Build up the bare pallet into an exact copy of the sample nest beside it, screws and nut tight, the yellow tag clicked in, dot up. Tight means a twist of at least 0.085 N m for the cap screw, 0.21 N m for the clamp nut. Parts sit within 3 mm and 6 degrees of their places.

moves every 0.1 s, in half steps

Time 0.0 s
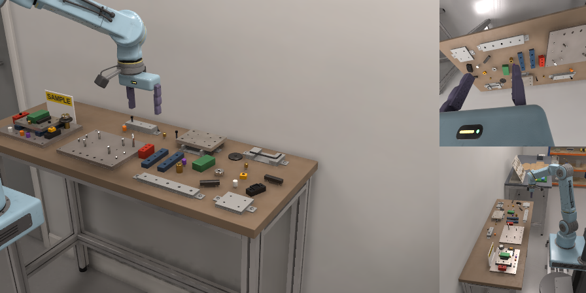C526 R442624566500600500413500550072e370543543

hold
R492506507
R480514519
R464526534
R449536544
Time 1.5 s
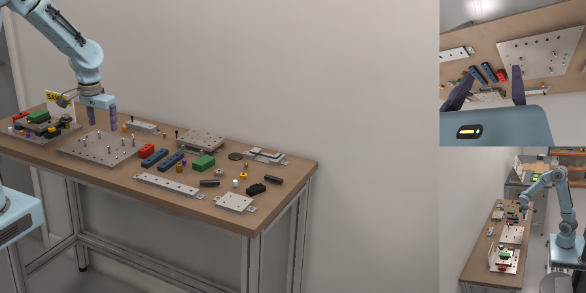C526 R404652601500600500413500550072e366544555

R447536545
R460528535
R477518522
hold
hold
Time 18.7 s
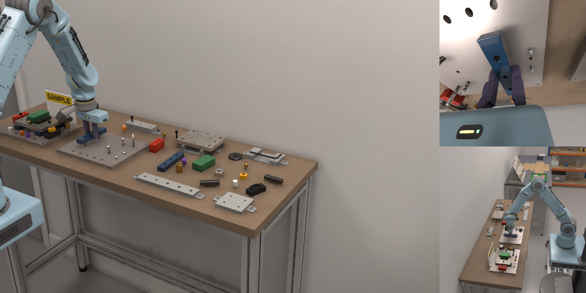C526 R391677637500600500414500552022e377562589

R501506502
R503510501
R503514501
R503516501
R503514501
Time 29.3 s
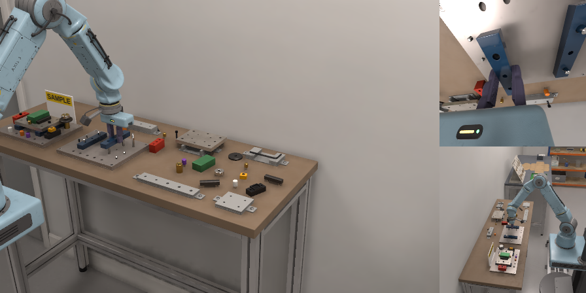C526 R413675624500600500414500551022e387561579

R501508502
R500508500
R501508502
R501504502
hold
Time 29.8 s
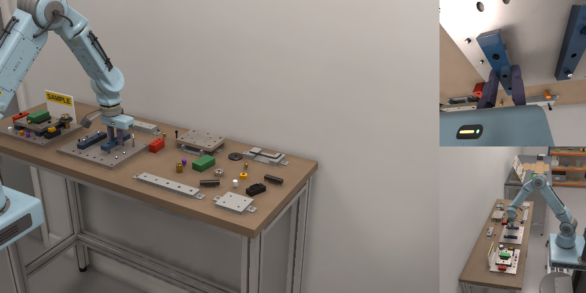C526 R413677624500600500414500551022e388562580

hold
hold
R501502502
R501508502
R501512502
R501514502
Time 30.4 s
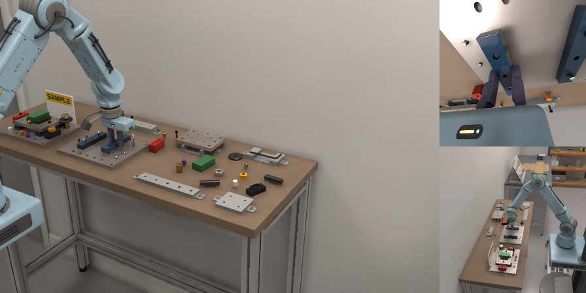C526 R413679624500600500414500551022e388563581

R501516502
R501516502
R501512502
R503508501
hold
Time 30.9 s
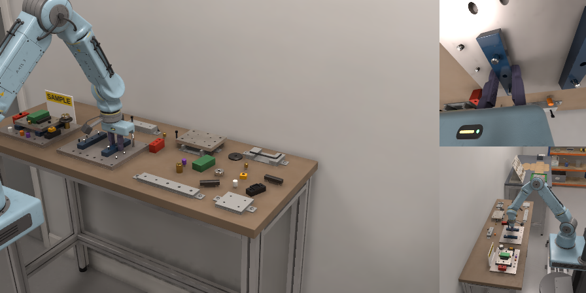C526 R413682624500600500414500551022e389565583

hold
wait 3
R501502502500500500514
R501500502500500500508
R498500501
hold
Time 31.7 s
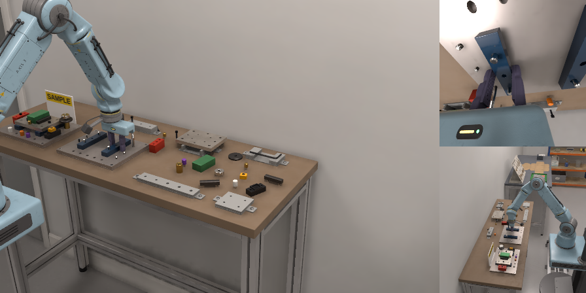C526 R413682624500600500414500551031e389565583

hold
hold
R499492498
R499484498
R500472500
R501464502
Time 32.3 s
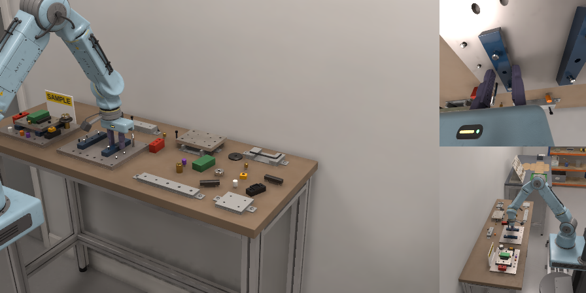C526 R413679624500600500414500551031e388563581

R500460500
R498458501
R499458503
R500462500
R501478497
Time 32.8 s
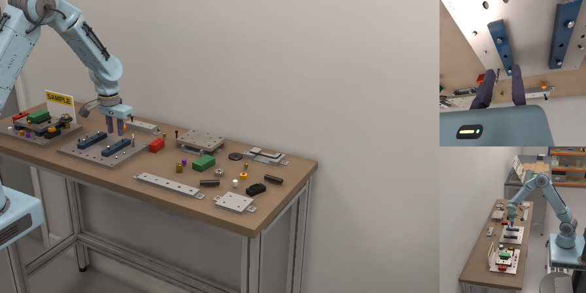C526 R413668625500600500414500551031e383557576

R500492500e503498490
hold
hold
hold
B500494500
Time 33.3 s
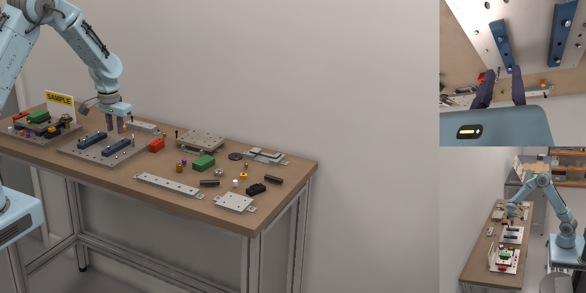C526 R413666624500600500414500551031e384557575

B500483500
B499471500
B499461500
B500452501
B499445501
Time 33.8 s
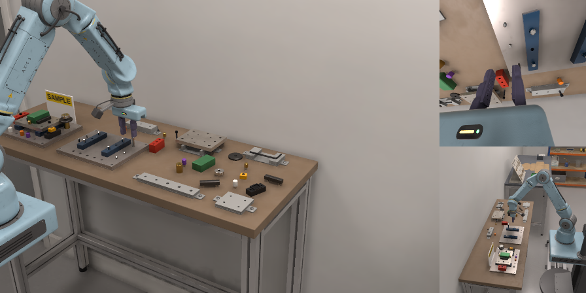C526 R424666617500600500414500551031e398557567

B499440500
B499438500
B499437500
B499440501
B499444501
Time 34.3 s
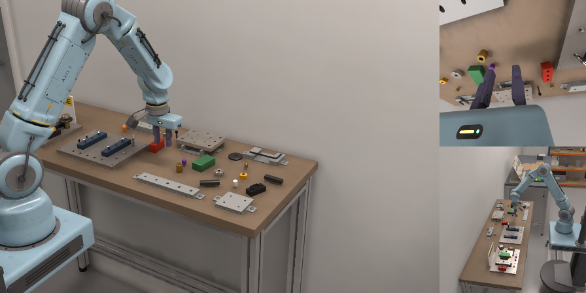C526 R453666601500600500414500551031e427557550

B499451500
R500500500 B499460500
B500470500
B500481500
hold
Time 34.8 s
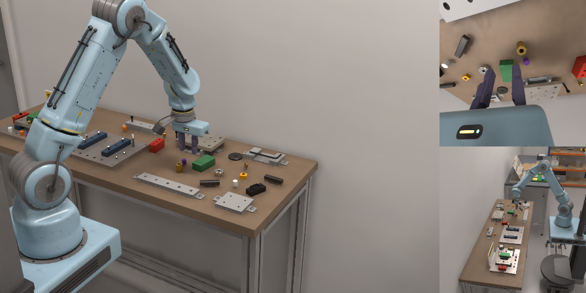C526 R473667589500600500414500551031e444557539

hold
hold
hold
hold
hold
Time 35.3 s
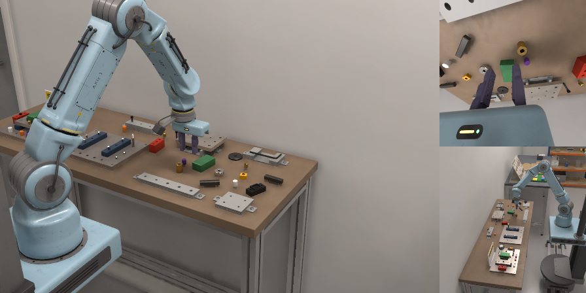C526 R472666589500600500414500551031e444557539

R505500496500506500500
R509502490500516500503
R515506483500524500503
R518508480500530500497
R519508477500532500500
